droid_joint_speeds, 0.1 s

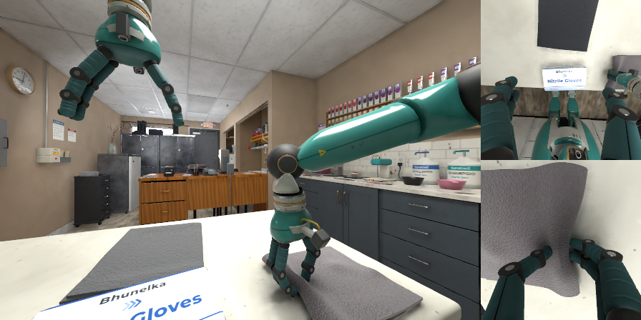R joints 88 63 -89 103 -95 76 147, 458 -244 870, 1 -12 -99, -5 99 -12, 24, tips 0 -21 145, 12 21 147, -12 20 147. L joints 118 39 -72 67 -72 106 -33, 504 54 1184, 0 0 -100, 0 -100 0, 126, tips 0 75 145, 12 -74 147, -12 -74 147. Torso joints 478. Head -20 0. Camera 192 -30 1106, 94 -33 0, -33 -94 0

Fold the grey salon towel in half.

[-0.01, 0.03, 0.00, 0.00, 0.00, -0.01, -0.03, 0.85, 0.000, -0.025, 0.000, 0.000, -0.012, -0.003, 0.000, -0.013, -0.002, 0.00, 0.00, 0.00, 0.00, 0.00, 0.00, 0.00, 0.00, 0.000, 0.000, 0.000, 0.000, 0.000, 0.000, 0.000, 0.000, 0.000, 0.000, 0.00, 0.00]
